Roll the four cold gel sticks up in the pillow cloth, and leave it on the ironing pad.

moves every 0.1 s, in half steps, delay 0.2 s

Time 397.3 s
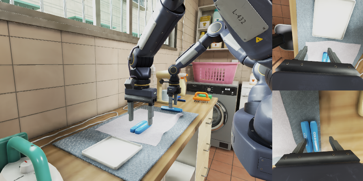C509 R557565511500600500553500585080e610453488 L501550399500600500415500552070e529444343

R501496501
R500484497
R499470493501500501497
R492468483
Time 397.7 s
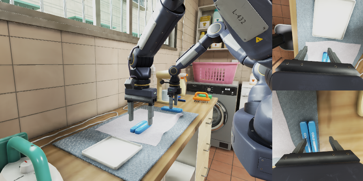C509 R558566512500600500553500585080e610453489 L501550399500600500415500552070e529444343

R485472473500498500500
R483476467
R485480467
R492488480500498500497
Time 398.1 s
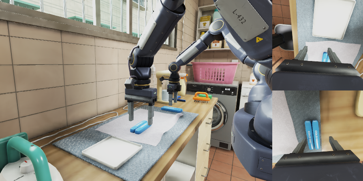C509 R556560509500600500553500585080e611450486 L501550399500600500415500552070e529444343

hold
R500498500500500500500
hold
R501498499
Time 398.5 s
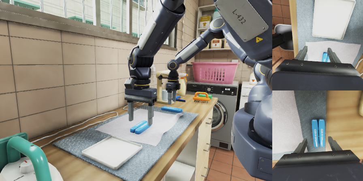C509 R554557505500600500552500586074e610448484 L501550399500600500415500552070e529444343

hold
hold
R504516502500502500500
R505534506500504500500
R504538504500504500500
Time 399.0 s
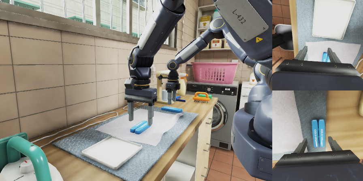C509 R554557505500600500552500585074e610448484 L501550399500600500415500552070e529444343

R504530502
R503526500
R503522500500502500470
R501512499
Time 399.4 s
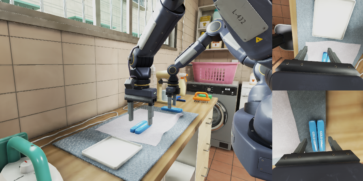C509 R555565506500600500554500584074e607452486 L501550399500600500415500552070e529444343

R501506499
hold
hold
hold
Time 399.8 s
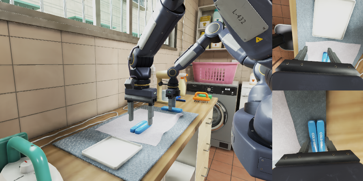C509 R555568506500600500554500584051e606453486 L501550399500600500415500552070e529444343

hold
R501500499500500500504
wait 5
R501468499500490500500
R499438496500478500500
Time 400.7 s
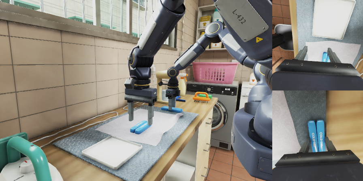C509 R555568506500600500554500584051e606453486 L501550399500600500415500552070e529444343

R492436488501472501500
R488458478500472500500
R484474474500468500500
R480486473500464500500
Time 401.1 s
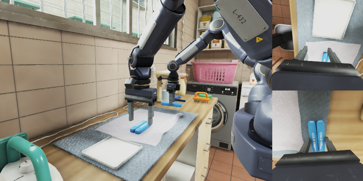C509 R554558504500600500541500591050e610449485 L502550399500600500415500552070e529444343

R477492467500462500500
R476496465500462500500
R477498464500462500500e487510504
R476500462500462500500
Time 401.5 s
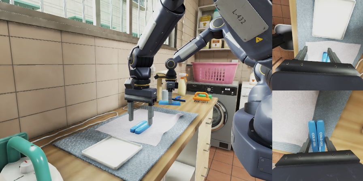C509 R549555498500600500515500599050e609448483 L501550399500600500415500552070e529444343

R476500462500462500500
R473498462499462501500
R474498461499462501500
R476498462500464500500
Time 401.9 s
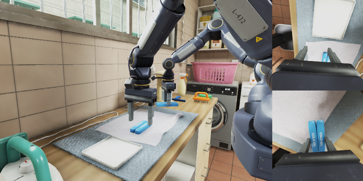C509 R543556491500600500486500599050e606450483 L501550399500600500415500552070e529444343

R474498461501462501500
R473498462501460501500
R476498462500462500500
R477498464500462500500
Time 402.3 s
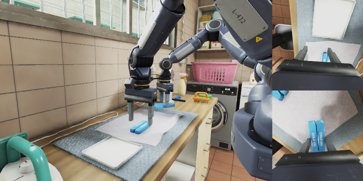C509 R537556483500600500459500591050e602452482 L501550399500600500415500552070e529444343

R476500462500462500500
R474500464500462500500
R474500464500462500500
R478500468500464500500
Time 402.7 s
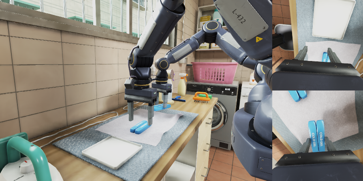C509 R531556475500600500435500576050e597454481 L501550399500600500415500552070e529444343

R482504470500466500500
R485512476499470501500
R488532481499480501500
R493548487
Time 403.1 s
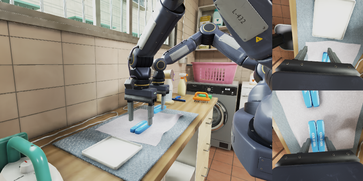C509 R526557469500600500417500556050e593457480 L501550399500600500415500552070e529444343

R497546491
R500534497501502501520
R503518500
R503504500500500500500
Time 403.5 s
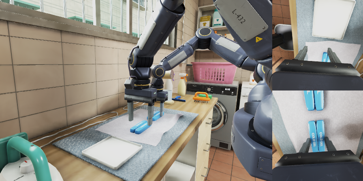C509 R524566466500600500414500552050e588462480 L501550399500600500415500552070e529444343

hold
hold
hold
hold
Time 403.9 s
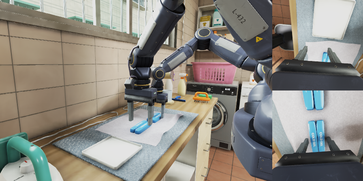C509 R524567467500600500414500552070e587463480 L501550399500600500415500552070e529444343

hold
R501476499 L515506510
R507454499 L529514522
R526452498e530472505 L540520531
R548464496e539468510 L546524537
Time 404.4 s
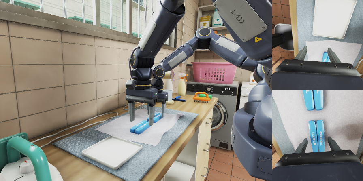C509 R524564466500600500414500552070e588462480 L503551400500600500414500552070e529444344

R572484495 L548526540
R587498493 L548526537
R587506493 L541522532
R567504492 L530514524
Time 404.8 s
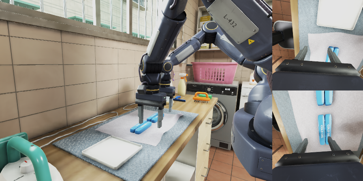C509 R536559465500600500414500552070e596454481 L513557408500600500415500552070e528445351

R537502495 L517508512
R513500499
hold
hold
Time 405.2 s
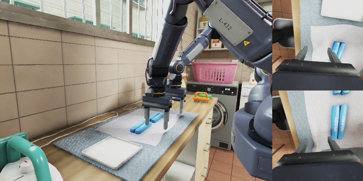C509 R548560464499600500415499552070e604449481 L518560412500600500414500552070e528446357

R506522495501500501500 L503520497501500501500
R510542493503500503500 L504542496503500503500
R509544495 L503544497503500503500
R506532497500500503500 L503532500
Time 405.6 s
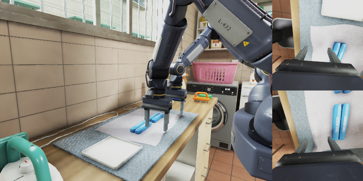C509 R548563464499600501414499552070e603449481 L518563412499600500415499552070e528447358

R503524497 L503524500
R503520497501500501488 L501518499500500500488e490516507
R501512499 L500510500e493510501
R500502500500500500476 L500502500501500501476e496506501
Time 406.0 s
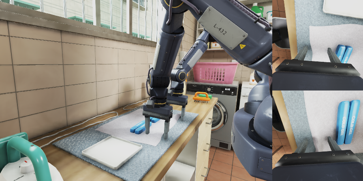C509 R549570463498600501415498552070e599452481 L518570412498600501415498552070e526450362

R499504501 L496502501
R494502503501500501472 L496502501500500500483
R497502503
R500502500500500500490 L500502500500500500490
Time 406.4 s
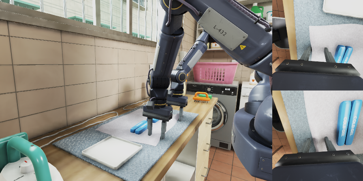C509 R549571463498600501415498552042e598453481 L518570412498600502415497552040e525451362

R499502501500500500490 L499502501501500501490
R503502500500500500490 L501502499500500500490
R503502500500500500490 L500502500500500500490
R504502499499500499492 L501502499499500499492
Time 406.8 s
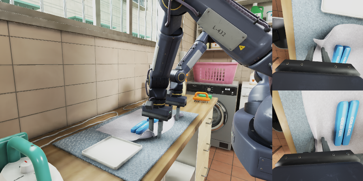C509 R548570464497600502415497552019e598453481 L517570413497600502415497552018e525451362

R503502500500500497492 L501502499499500499492
L500504497
R503502500499500499495 L500502497500500500495
R501502501
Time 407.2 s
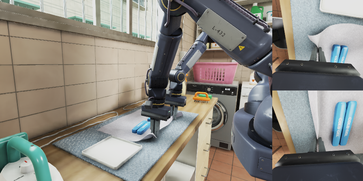C509 R547570464497600502414497552006e598453481 L517570413498600502415497552005e525452362

R501502501 L501502499
R499498501 L499498499
R496486504 L496486501499500499500
R493470507500500497500 L493470504497500497500
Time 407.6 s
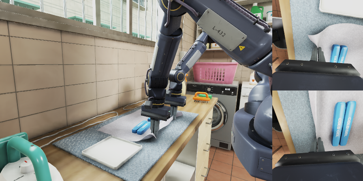C509 R547570464498600501414497552003e598454482 L517570413497600502415497552002e525452362

R491460505499500496500 L491460503497500497500
R493462504 L491462503497500497500
R496478501 L496478501
R500492500 L499492501
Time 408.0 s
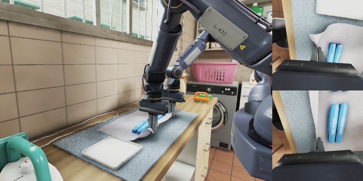C509 R545564465499600500414499552003e600452482 L515564414499600500415499552003e525451359

hold
hold
hold
R486492511 L486492508
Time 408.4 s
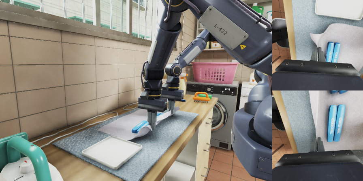C509 R545563466500600500414500552003e601451482 L514563414500600500415500552003e526450359

R470486520 L470486518
R463490522 L461490520
R464496520 L463496519
R465504519 L465504519
